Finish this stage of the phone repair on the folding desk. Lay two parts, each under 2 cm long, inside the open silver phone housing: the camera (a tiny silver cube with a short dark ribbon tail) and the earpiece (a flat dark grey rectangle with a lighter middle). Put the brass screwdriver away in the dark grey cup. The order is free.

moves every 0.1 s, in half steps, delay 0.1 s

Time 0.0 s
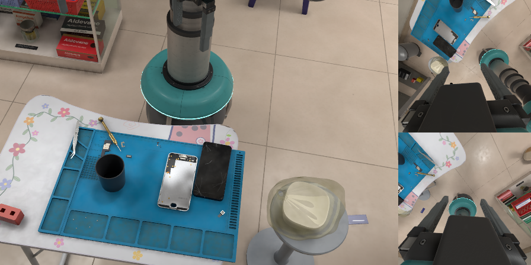C555 R426670463500600500440500580080e415623528 L508651416500600500440500580080e567621427

hold
L503510492
L507526480499500503460
L515548462497500503460
L519566447496500506460
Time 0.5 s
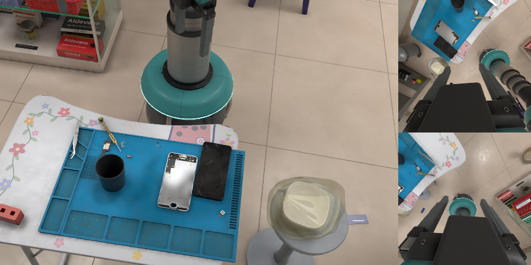C555 R426670463500600500440500580080e415623528 L509655413499600499440500580067e570619429

L524578436494500507462
L526584431494500507500
L527586429495500509500
L526588425493500509500
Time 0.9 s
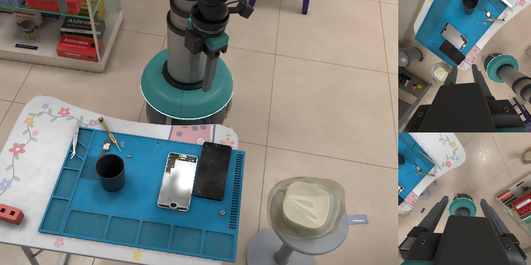C555 R426670463500600500440500580080e415623528 L514672399495600496440500580031e576612433

L526588425492500507500
L525588427494500507500
L523588428495500509500
L523590428493500509500
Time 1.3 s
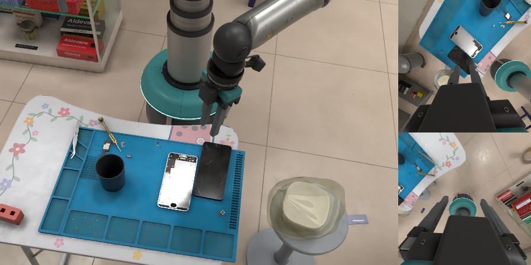C555 R426670463500600500440500580080e415623528 L520691383489599493440500580024e575614432

L524590426492500507500
L525588427492500507500
L524590430494500507500
L519586436494500507500
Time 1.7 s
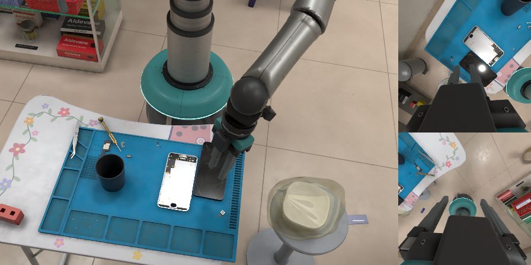C555 R426670463500600500440500580080e415623529 L526711367484598488440500580024e570626429

L514578449494500507500
L508568462
L502556478497500503500
L496546491
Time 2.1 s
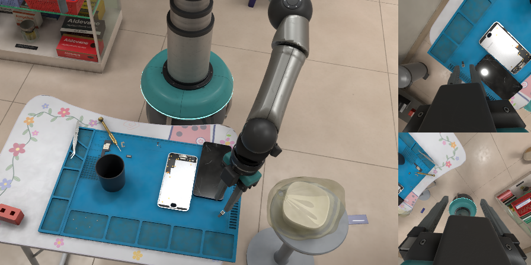C555 R426670463500600500440500580080e415623529 L530727357480597485440500580024e558641427

L497530497
L497516499
hold
hold
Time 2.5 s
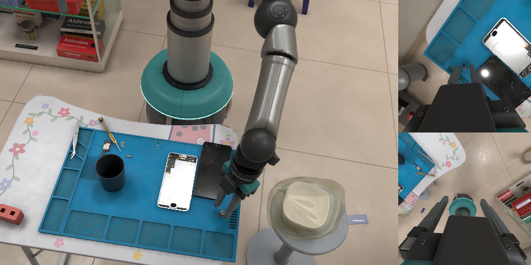C555 R426670463500600500440500580080e415623528 L530732356479597485440500580024e552647427

hold
hold
L500502500500498500493
L500506500500494500500
L500508500500490500500
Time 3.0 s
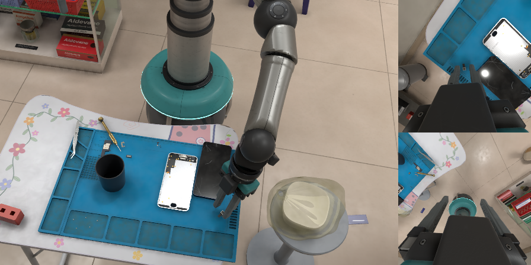C555 R426670463500600500440500580080e415623528 L530732356479597484440500580019e552647427

L502510499500488500500
L503510501500488500500
L503510501
L502508499
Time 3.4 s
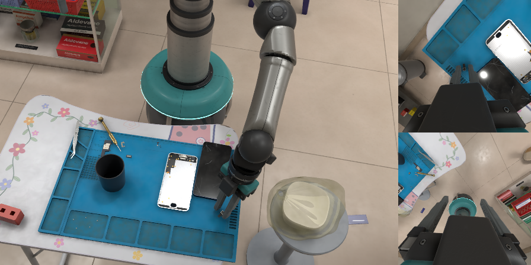C555 R426670463500600500440500580080e415623528 L530735356481597483433500575017e552648427

L499508498
L497506499
L500506500
L500500500
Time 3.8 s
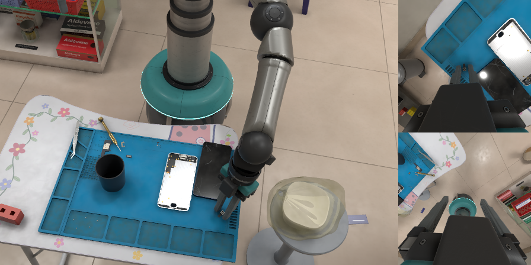C555 R426670463500600500440500580080e415623528 L530736356481597483433500574017e550649427

hold
hold
hold
hold
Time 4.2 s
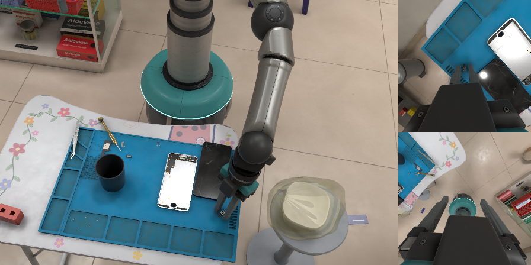C555 R426670463500600500440500580080e415623528 L530736356481597483433500574017e551649427

hold
L500500500500500500490
hold
hold
L497500499500500500497
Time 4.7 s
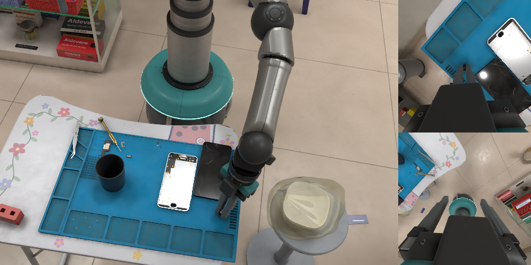C555 R426670463500600500440500580080e415623528 L530736356481597483433500574007e551649427

hold
L500500500
hold
hold
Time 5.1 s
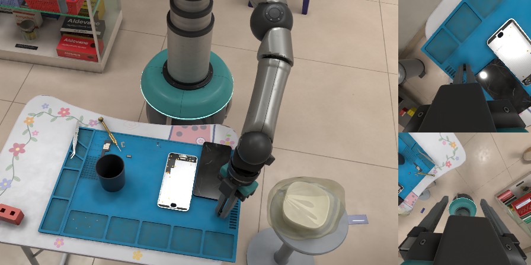C555 R426670463500600500440500580080e415623528 L530736356481597483433500574007e550649427

hold
L496478501
L489456504
L466452518
L436462534
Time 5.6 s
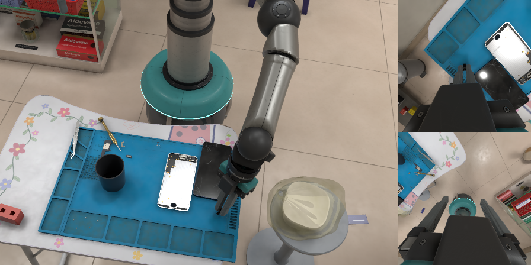C555 R426670463500600500440500580080e415623528 L529731356481597482433500574007e555645427

L413478546
L402494550
L413510546
L434520533
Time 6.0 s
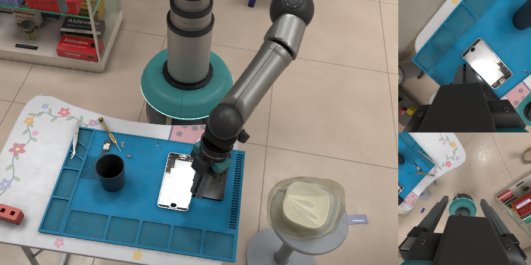C555 R426670463500600500440500580080e415623528 L512726365481597482433500574007e559641427

L463530519
L481534512
L495522504
hold
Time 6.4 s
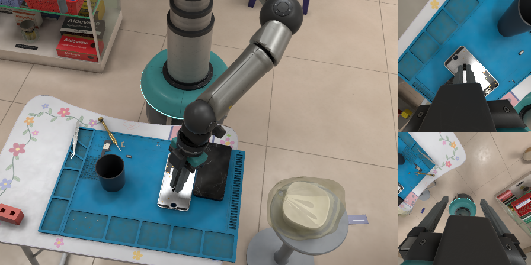C555 R426670463500600500440500580080e415623528 L502732370481597483433500574007e554645427

L500500500
hold
L500502500
L500508500
L500514500
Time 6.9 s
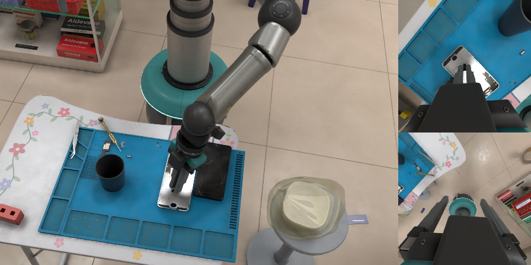C555 R426670463500600500440500580080e415623528 L502733370481597483433500574007e554646427

L500514500
L500510500
L500506500
L500504500500500500508
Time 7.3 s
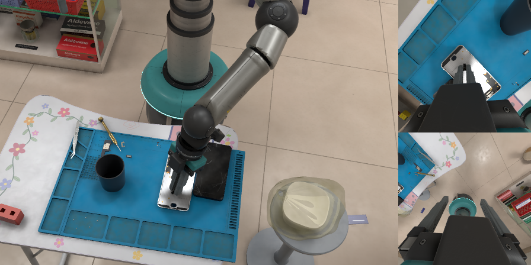C555 R426670463500600500440500580080e415623528 L502735370481597483433500574007e553647427

hold
hold
hold
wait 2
L499480503
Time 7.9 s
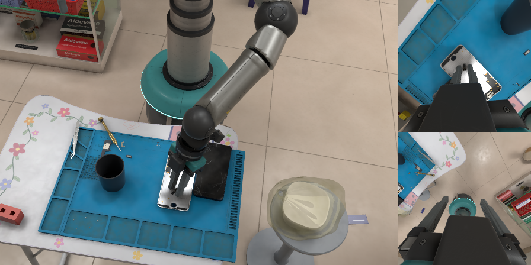C555 R426670463500600500440500580080e415623528 L502736370481597483433500574015e552648427

L495460509499502498509
L485454528502518495500
L475460551507536491500
L462472576508544488500
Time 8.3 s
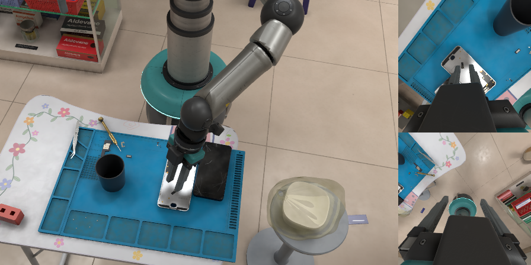C555 R426670463500600500440500580080e415623528 L500729373482597484437501578024e555644427

L452486590508546488500
L443494588507546486500e472506494
L435498574507548484500
L427498543505548485500
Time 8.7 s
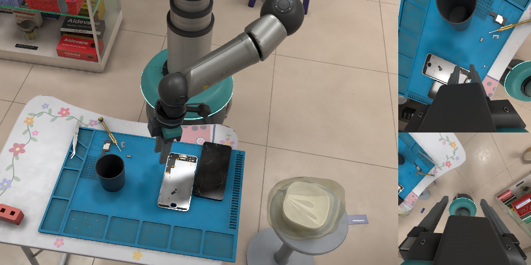C555 R426670463500600500440500580080e415623528 L490725391487599495467501594024e553643426

L427502517503546486500
L435514500501540487500
L452528493500534489500
L472534494500520494500
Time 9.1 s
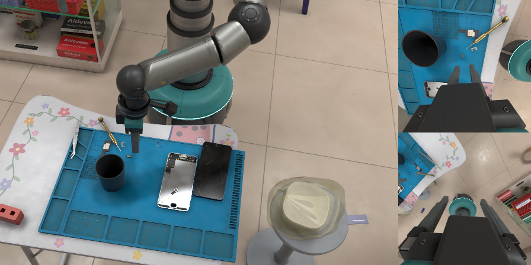C555 R426670463500600500440500580080e415623528 L475726396497600500500500600024e536649425

L490532497
L497522499
L500512500
L500504500
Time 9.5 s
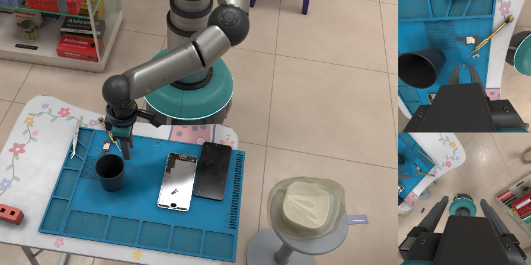C555 R426670463500600500440500580080e415623528 L472733395500600500509500600024e528652427

hold
hold
L499502498500502500493
L499506498500506500500
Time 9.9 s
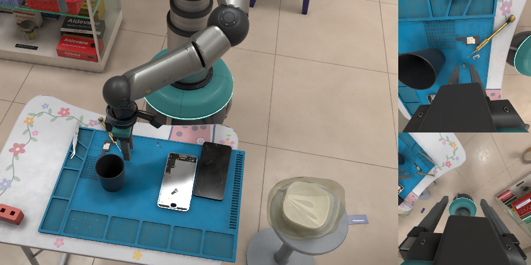C555 R426670463500600500440500580080e415623528 L472733395500600500509500600023e528652427

L499508498500508500500
L501510497500508500500
L501510497500506500500
L500510500
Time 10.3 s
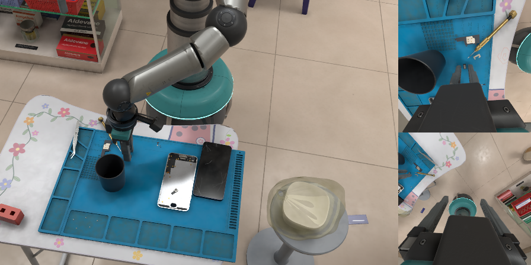C555 R426670463500600500440500580080e415623528 L472735395500600500515500599017e527653427

L500510500
L502508499
L500508500
L500508500
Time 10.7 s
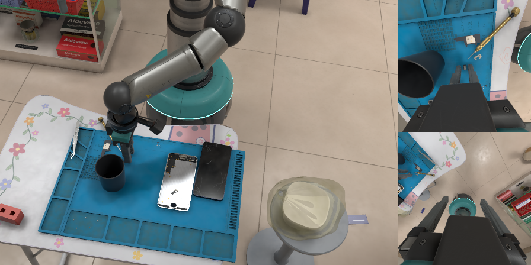C555 R426670463500600500440500580080e415623528 L472737395500600500515500599017e526654428

L500500500
hold
hold
hold
hold
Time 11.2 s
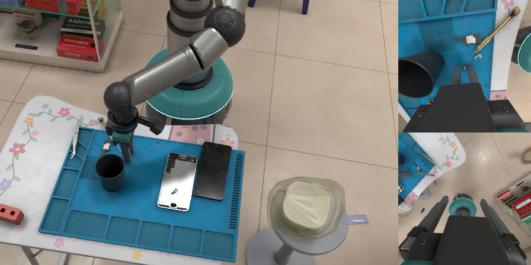C555 R426670463500600500440500580080e415623528 L472737395500600500515500599017e526654428

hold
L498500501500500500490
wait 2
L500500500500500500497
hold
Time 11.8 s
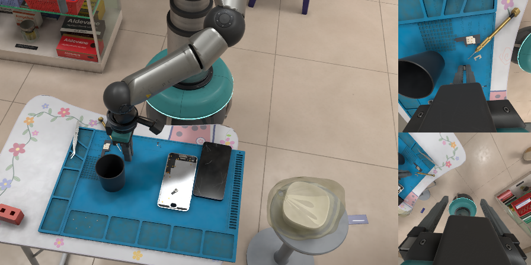C555 R426670463500600500440500580080e415623528 L472737395500600500515500599006e526654428

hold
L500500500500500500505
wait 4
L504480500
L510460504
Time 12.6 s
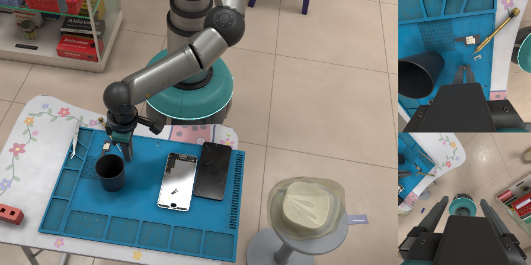C555 R426670463500600500440500580080e415623528 L472736395500600500515500599006e526654428

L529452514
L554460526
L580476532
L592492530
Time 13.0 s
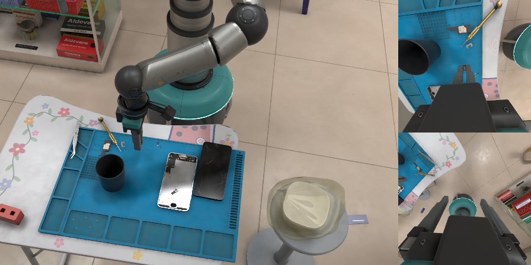C555 R426670463500600500440500580080e415623528 L480727399500600499515501599007e537649425

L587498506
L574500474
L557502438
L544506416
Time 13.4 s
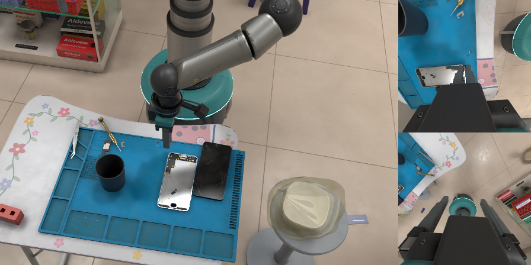C555 R426670463500600500440500580080e415623528 L498727397500600500515500599007e553643426

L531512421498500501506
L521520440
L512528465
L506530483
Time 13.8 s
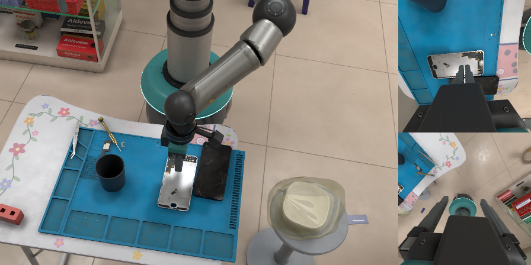C555 R426670463500600500440500580080e415623528 L504730382500600500515500599003e551644425

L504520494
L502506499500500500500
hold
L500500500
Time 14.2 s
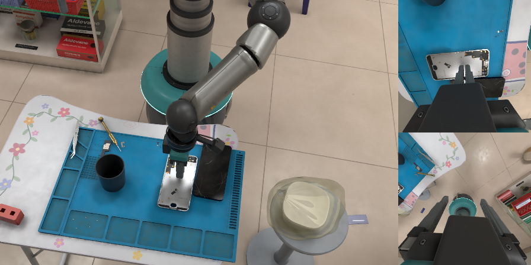C555 R426670463500600500440500580080e415623528 L505733381500600500515500599003e548647426

L499500503500500500509
L492496523500502500500
L488492544
L489496552
L490502545
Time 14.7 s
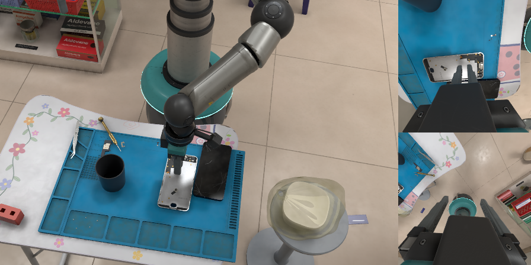C555 R426670463500600500440500580080e415623528 L503733386500600500516500599012e551646426

L494506528500502500500
L497502510
hold
hold
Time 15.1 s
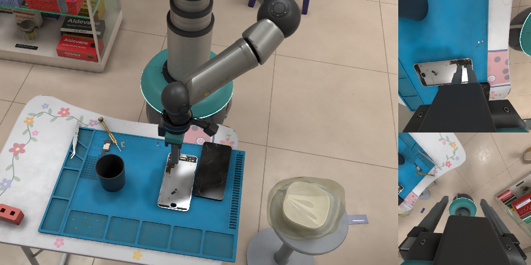C555 R426670463500600500440500580080e415623528 L502733392500600499517501599012e553645426

L500502500
L499504503
L499506503
L500506500500502500500
L500508500
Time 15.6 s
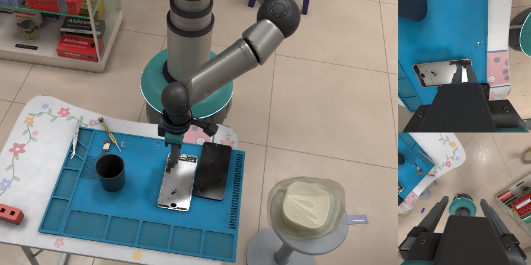C555 R426670463500600500440500580080e415623528 L502734393500600500517500599012e553645426

L500508500
L500508500
L502508499
L500506500
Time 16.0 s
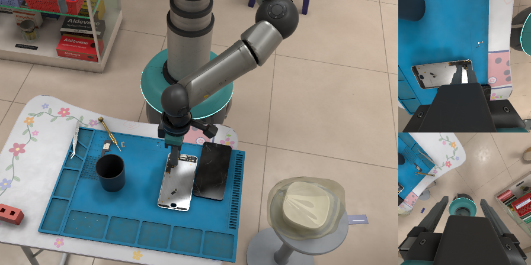C555 R426670463500600500440500580080e415623528 L502735392500600500518500598012e552646427

L500504500
L500500500
hold
hold
hold
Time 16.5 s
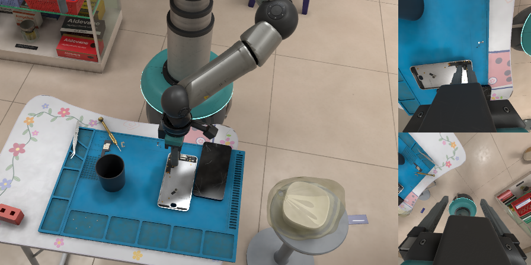C555 R426670463500600500440500580080e415623528 L502736393500600500518500598012e552646427

hold
hold
L500500500500500500495
hold
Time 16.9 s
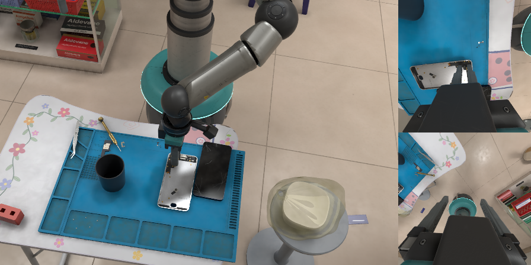C555 R426670463500600500440500580080e415623528 L502736393500600500518500598012e552646427

hold
hold
L499494498
L501478493
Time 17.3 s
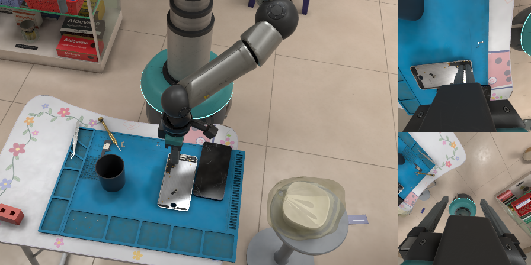C555 R426670463500600500440500580080e415623528 L502736393500600500518500598004e552646427

L504472477
L509484453
L511500448
L510512459
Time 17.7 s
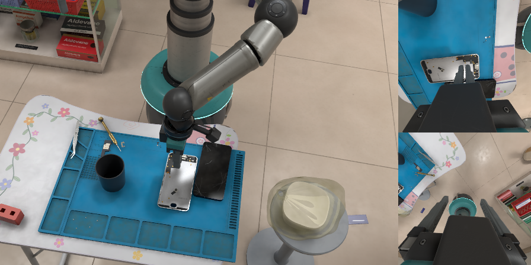C555 R426670463500600500440500580080e415623528 L503732386500600500518500598004e552645426

L505516476
hold
hold
hold
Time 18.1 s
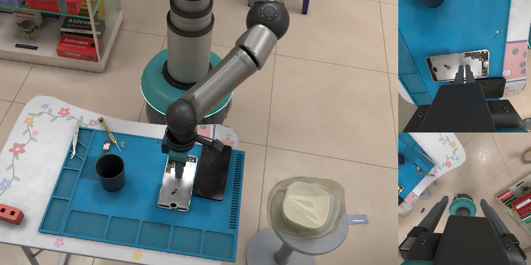C555 R426670463500600500440500580080e415623528 L504734381500600500518500598004e548647426

hold
L496496523500500500508
L490494545
L487498553
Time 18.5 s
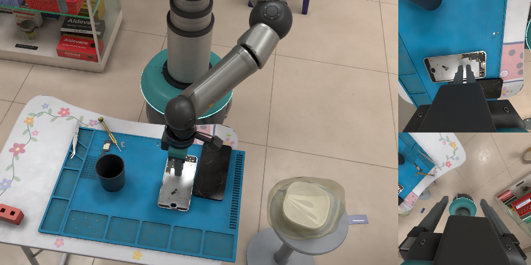C555 R426670463500600500440500580080e415623528 L504733385500600500518500598011e549647426

L489504548
L492504529
L497502510
hold
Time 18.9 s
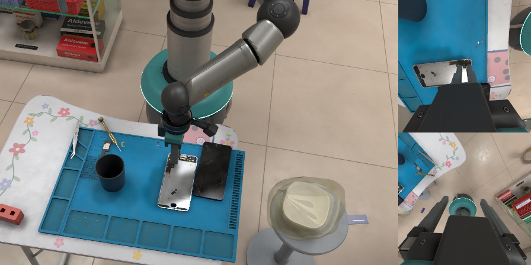C555 R426670463500600500440500580080e415623528 L502734393500600499518501598012e553646427

hold
L500500500500502500500
L500502500
L500506500500502500500
L500508500
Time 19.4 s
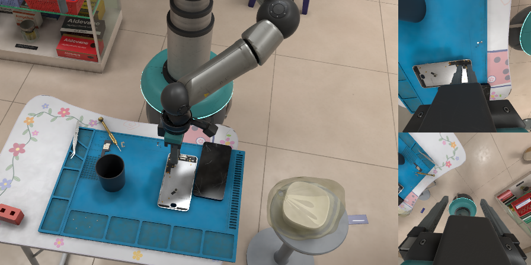C555 R426670463500600500440500580080e415623528 L502734393500600500519500598012e553646427

L500508500
L500508500
L500506500
L500506500
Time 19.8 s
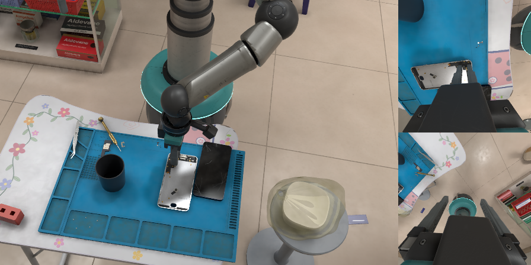C555 R426670463500600500440500580080e415623528 L502736393500600500519500598012e552647427

L500506500
L500500500
hold
hold
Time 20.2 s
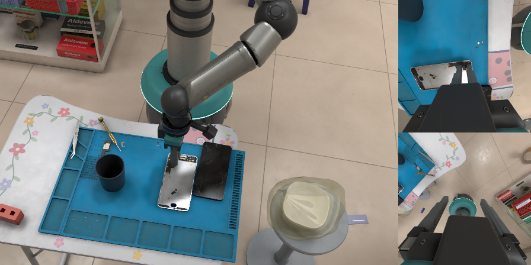C555 R426670463500600500440500580080e415623528 L501736393500600500519500598012e552647427

hold
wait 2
L500500500500500500497
hold
hold
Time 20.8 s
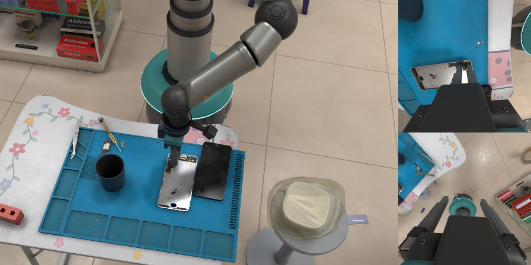C555 R426670463500600500440500580080e415623528 L501736393500600500519500598008e552647427

L500500500500500500497
hold
L500502500
hold
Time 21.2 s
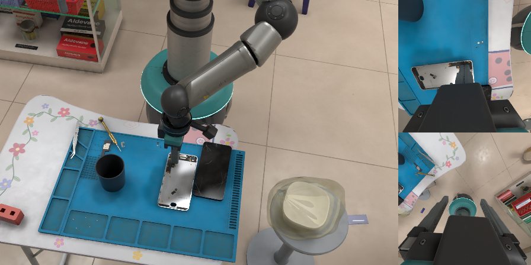C555 R426670463500600500440500580080e415623528 L502736393500600500519500598000e552647427

hold
L500490500
L500480500500500500524
L500468500
L500460500
